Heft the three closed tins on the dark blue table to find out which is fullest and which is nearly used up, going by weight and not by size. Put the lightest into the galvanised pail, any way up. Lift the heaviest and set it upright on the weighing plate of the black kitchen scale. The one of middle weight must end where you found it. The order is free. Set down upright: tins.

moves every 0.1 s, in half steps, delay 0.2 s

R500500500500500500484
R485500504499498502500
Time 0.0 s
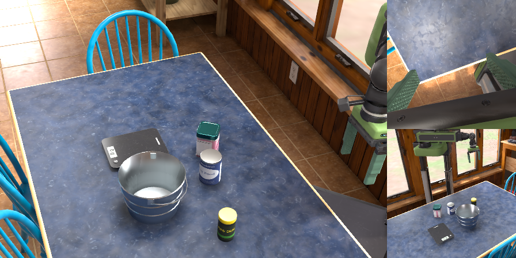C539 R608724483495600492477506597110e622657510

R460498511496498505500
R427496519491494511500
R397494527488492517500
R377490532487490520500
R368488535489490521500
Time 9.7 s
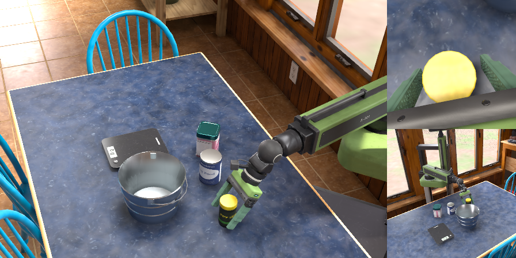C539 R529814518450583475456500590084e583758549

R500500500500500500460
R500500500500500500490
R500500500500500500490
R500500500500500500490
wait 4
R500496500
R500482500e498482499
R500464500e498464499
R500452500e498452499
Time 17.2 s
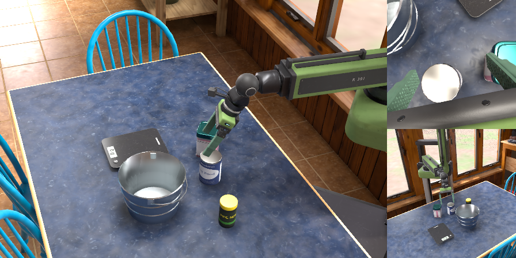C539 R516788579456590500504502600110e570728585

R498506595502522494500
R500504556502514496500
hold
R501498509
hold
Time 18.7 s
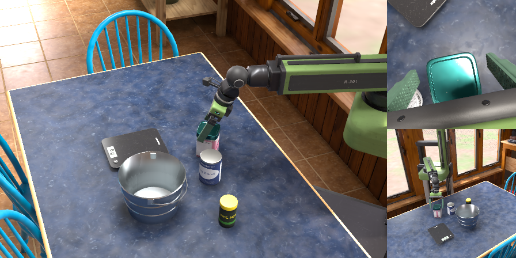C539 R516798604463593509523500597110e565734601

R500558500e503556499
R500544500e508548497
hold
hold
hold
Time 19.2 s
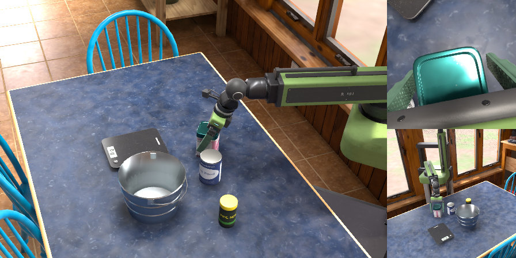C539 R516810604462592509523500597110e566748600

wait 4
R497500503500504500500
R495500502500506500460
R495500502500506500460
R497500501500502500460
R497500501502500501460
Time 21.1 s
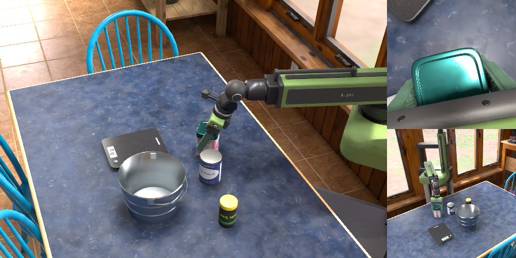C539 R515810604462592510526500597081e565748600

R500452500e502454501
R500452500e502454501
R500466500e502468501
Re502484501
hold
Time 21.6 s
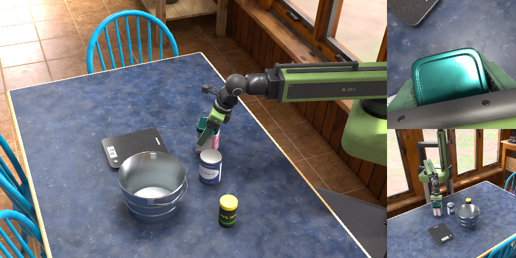C539 R515802604462592510526500597081e565740600

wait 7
R500504500e503506499
R500516500e503520499
R500534500e502534501
R500546500e502546501
R500546500e504548502
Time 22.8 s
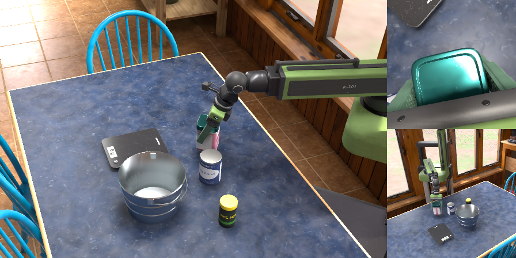C539 R515802604462592510526500597081e565741600

R502532501e502534501
R502514501
hold
hold
hold
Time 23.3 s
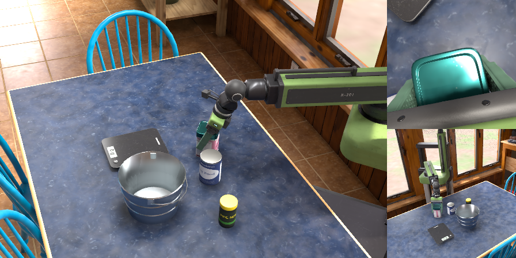C539 R515809604462592510526500597081e565748600

hold
hold
R500500500500500500521
hold
hold
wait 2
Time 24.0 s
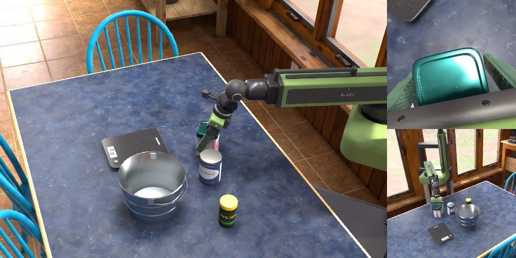C539 R515809604462592510526500597102e565748600

hold
R500496500
R500484500e500484500
R500466500e500466500
R500448500e504454500
R500434500e509444499
R500428500e510442498
R500432500e507444499
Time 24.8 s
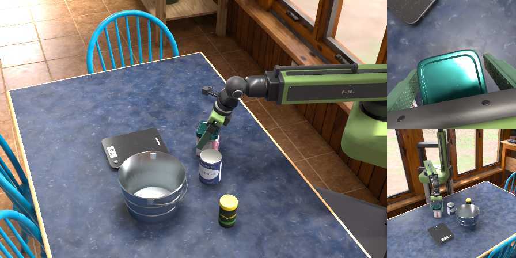C539 R515804604462592510526500597102e565741600

R500434500e503444499
R498444499e495444502
R500458500e493456501
R499478502e495476502
hold
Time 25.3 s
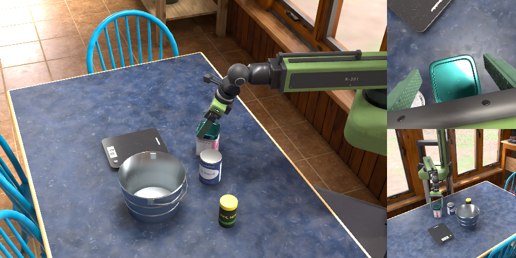C539 R515791604462592511526500597102e565728600

hold
hold
hold
R502498475501500503508
R503494447502498505500
R506492411503496508500
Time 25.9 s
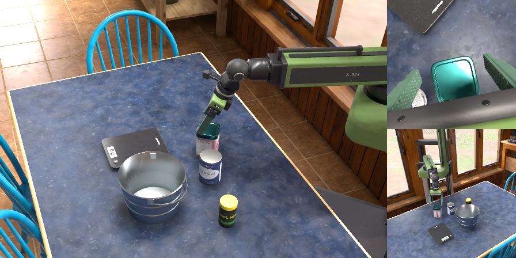C539 R515789604462592510526500597102e565728600

R508488386504494511500
R510486371503494512500
R509486369501494513500
R507488388499494513500
R506490411498494510500
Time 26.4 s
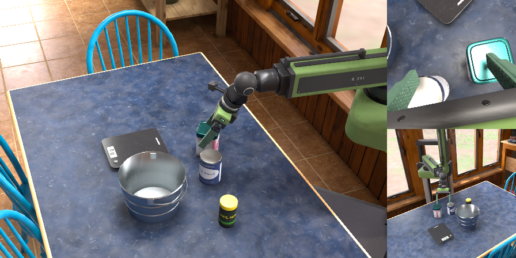C539 R517787581455588512523499597110e571728580

R503494447
hold
hold
R501500498
hold
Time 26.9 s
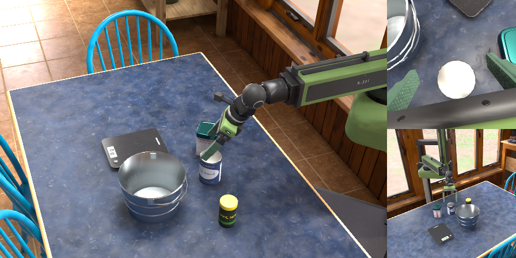C539 R517785569451586510520500598110e574728572

hold
R500504500
R500514500e500516500
R500532500e498532499
R500550500e496546500
R500566500e491554501
R499570502e491558501
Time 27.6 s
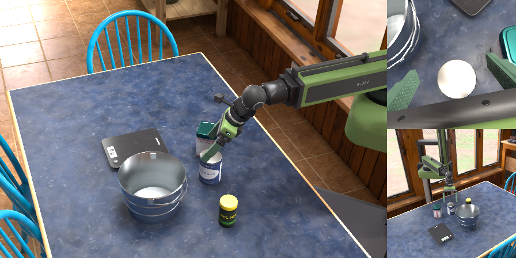C539 R517788569451586510520501598110e574730572

R499568502e494556499
R500566500e496556498
R500564500e498556499
R500562500e499556497
R500556500e505556498
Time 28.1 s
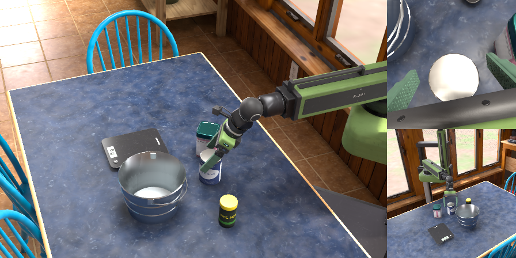C539 R517802569452587509520500598110e573744572

R500542500e508546497
hold
hold
hold
hold
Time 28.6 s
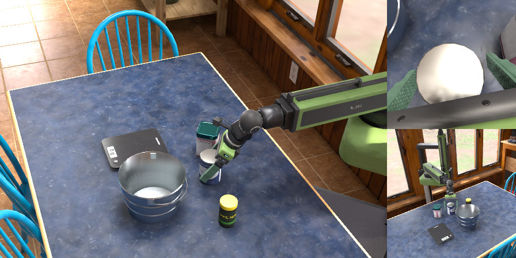C539 R517811569451587510520500598110e574753572

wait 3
R500500500500500500460
R500500500500500500460
R500500500500500500460
R500500500500500500460
R500500500500500500460
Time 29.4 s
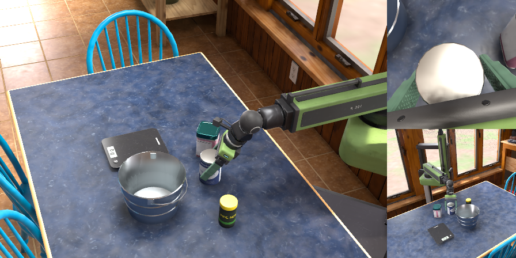C539 R517811569451586510520500598083e574753572

R500500500500500500490
R500500500500500500490
R500500500500500500490
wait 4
R500494500
R500482500e500482500
R500464500e500466500
R500452500e500454500
R500450500e503452499
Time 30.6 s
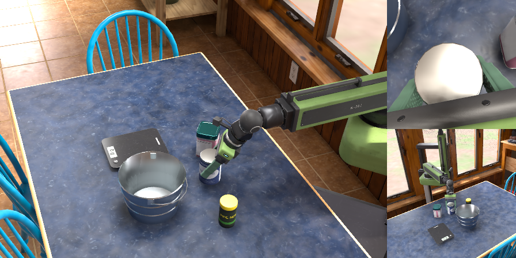C539 R517808569451586510520500598074e574750572

R500464500e500466500
Re500484500
hold
hold
hold
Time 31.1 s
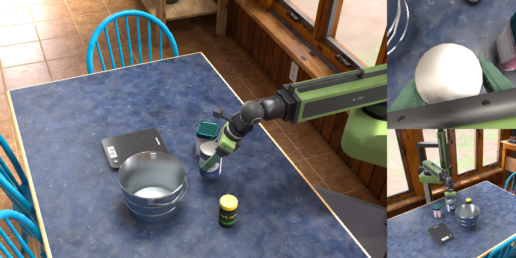C539 R517802569451586510520500598074e574744572

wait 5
R500494500
R500480500e503484499
R502464501e503466499
R502450501e503454499
R502450501e503454499
R500464500e500466500
Re500484500
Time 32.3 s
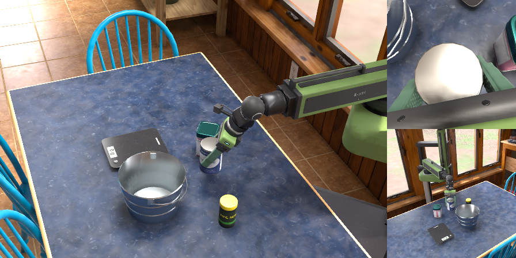C539 R517796569451586510520500598074e574739572

R500494500
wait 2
R485498509
R467498521
R441498536500498500500
R421498547
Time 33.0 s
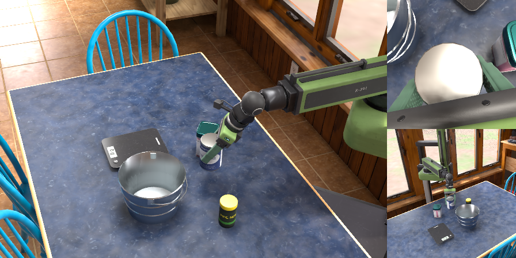C539 R516792570451586510520500598074e572735573

R402498556500498500500
R390498564500498500500
R384498568500496500500
R383498569
R383496569502496501500
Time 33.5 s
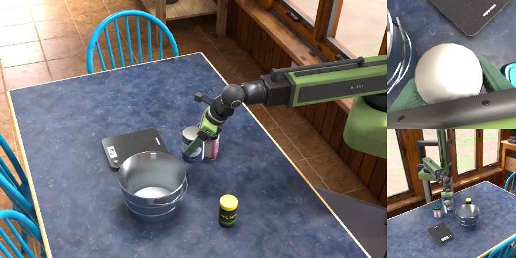C539 R497793580451587509519501598074e552735582

R382496571
R380496571501498503500
R383498569499498502500
R392498564
R404498557501496503500
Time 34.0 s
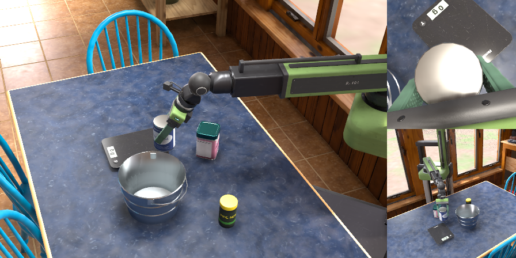C539 R472792595451587508516500599074e527734594

R424498546
R445498533
R468498519
R486498507500500500500
hold
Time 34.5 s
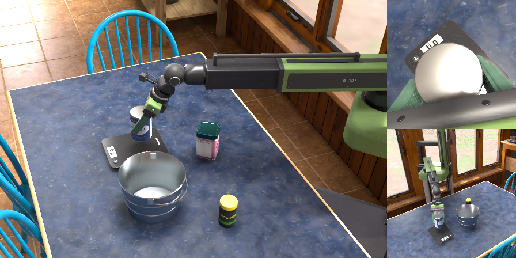C539 R455793605450586507514500599074e513735602

hold
hold
R500504500e502506501
R500516500e502520501
R502536501e499534502
R502552501e497548501
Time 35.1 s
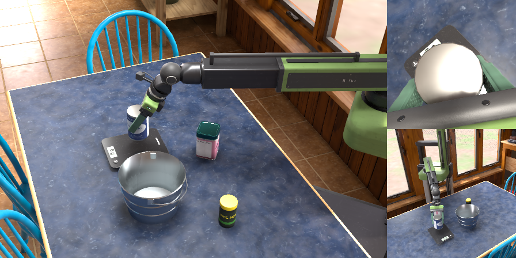C539 R453793606450586507514500599074e512735603

R502562501e497556501
R500558500e500558500
R500546500e504550500
R501528498e503532499
Re502514501
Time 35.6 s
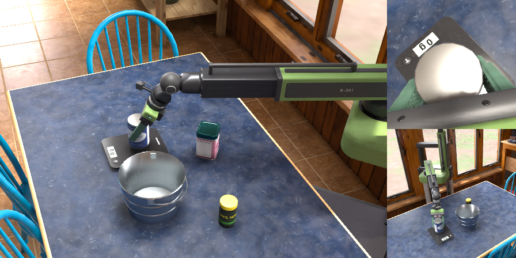C539 R453804606450587507514500599074e511744603

hold
hold
hold
R500500500500500500521
hold
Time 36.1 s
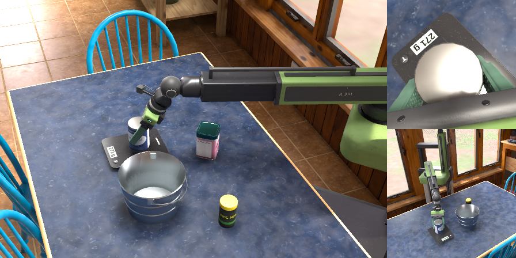C539 R453806606450586507514500599074e511748603

hold
hold
hold
hold
R499496502
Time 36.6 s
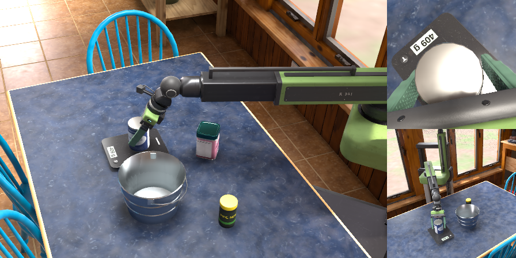C539 R453806606450586507514500599095e511748603

R499486502e502486501
R500468500e502470501
R500450500e504454500
R500434500e510446498
R500430500e510442498
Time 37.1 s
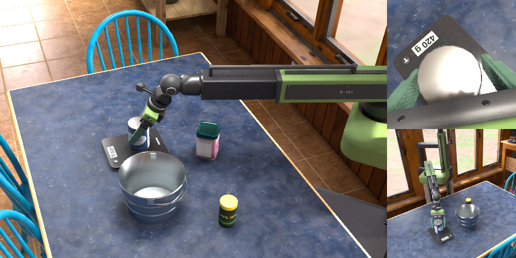C539 R453803606450586507514500599095e511746603

R500430500e509444499
R500432500e505444498
R500434500e503444499
R500438500e500444500
R500448500e491444501
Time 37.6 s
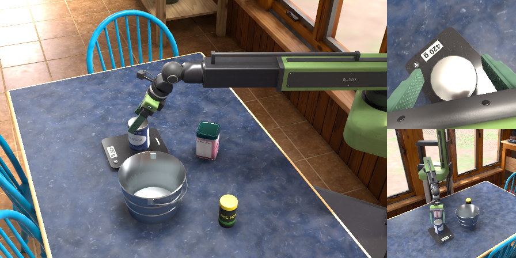C539 R453790606448585507514500599095e513734603

R500466500e493462501
hold
hold
hold
R516500483500496500500
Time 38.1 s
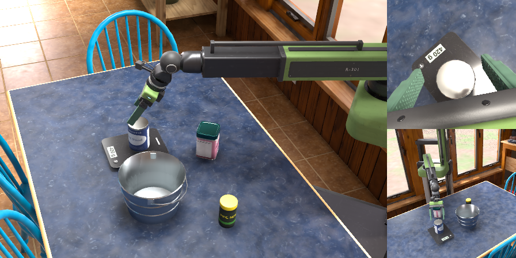C539 R453782606450586507514500599095e511724603

R534498460500492500500
R557498433501488503500
R574498414501486503500
R583498403499482502500
R587498398499482502500
R587498398500480500500
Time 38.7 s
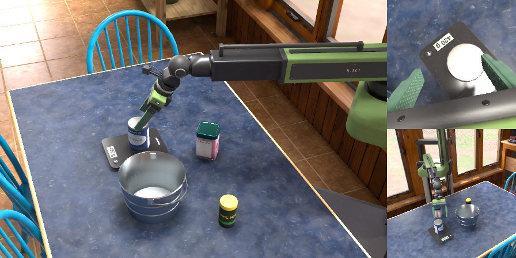C539 R463782595449586504507500600095e524724593

R589498399500480500500
R589498399500480500500
R589500399498482499500
R587500398498482499500
R587500398498482499500
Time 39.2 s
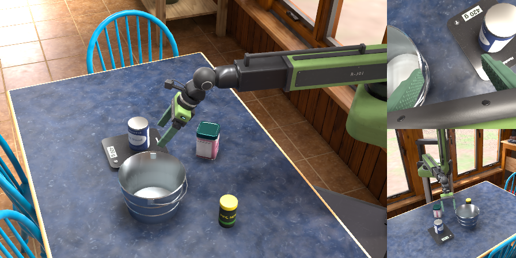C539 R482781573448585497493499600095e543724580

R588498396499480502500
R590498397499480502500
R590498397499480502500
R587500398498480499500
R587500398498480499500
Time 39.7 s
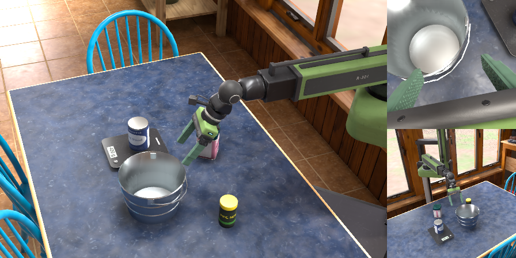C539 R499781553448585490481499598095e558724569

R587498398498480499500
R590498397499480502500
R586498400499482502500
R574500414497484501500
R557500433498488499500
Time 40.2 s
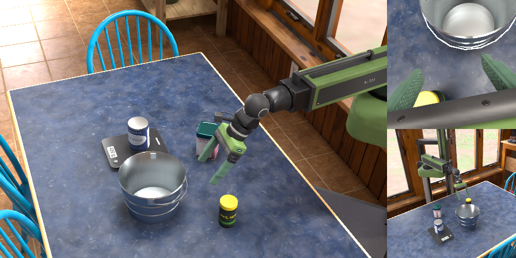C539 R518780532449584483467499595095e574724556

R534500460498492499500
R517500481
hold
hold
hold
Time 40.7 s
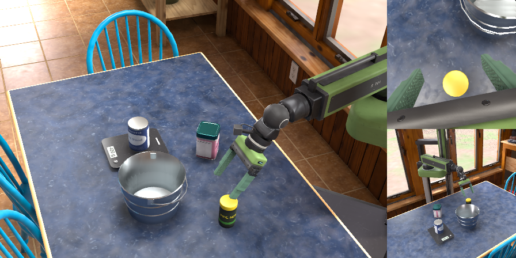C539 R529780519450584478460500592095e584724548

R500502500
R500512500e500512500
R500528500e500528500
R500546500e498542499
R500560500e494552498
R500572500e489556495
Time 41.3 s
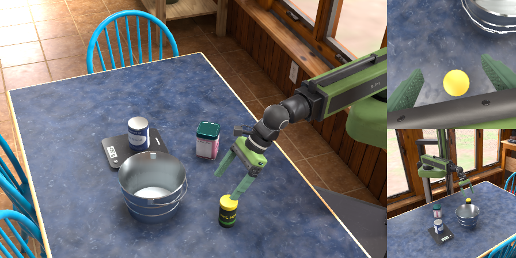C539 R530782519450584478460500591095e583726548

R500570500e491558496
R499566502e494556498
R499564502e498556499
R500564500e498556499
R500566500e496556498
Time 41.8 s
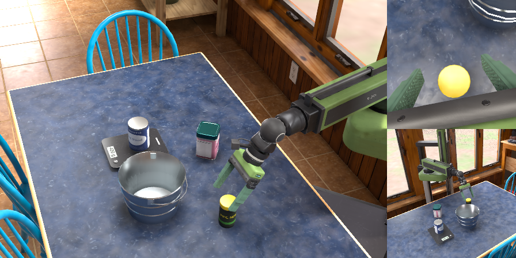C539 R530796519451585478460500591095e583740548

R500566500e498556499
R500564500e498556499
R500558500e502556501
R500548500e507554503
R500532500e506538502
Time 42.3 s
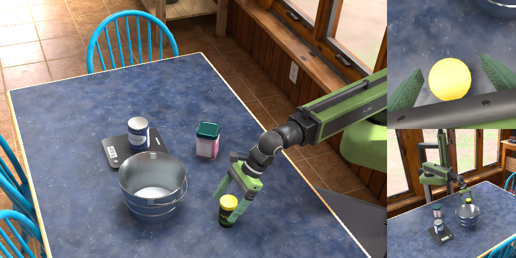C539 R530807519451585478460500591095e582750548

hold
hold
hold
R500500500500500500460
R500500500500500500460
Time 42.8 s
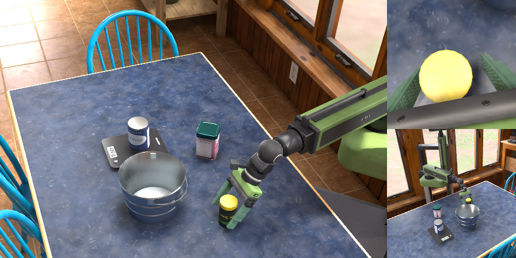C539 R530814519450584478460500591095e583758548

R500500500500500500460
R500500500500500500460
R499500502500500500460
R500500500500500500490
R500500500500500500490
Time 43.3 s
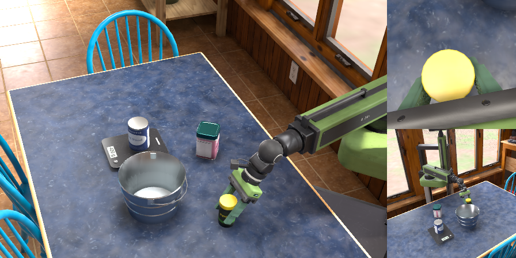C539 R530814519450584478460500591055e584757548

R500500500500500500490
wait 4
R500498500
R500488500e498488499
R500474500e498474499
R500458500e500458500
R499444502e504450502
R500432500e507446503
R500430500e507444503
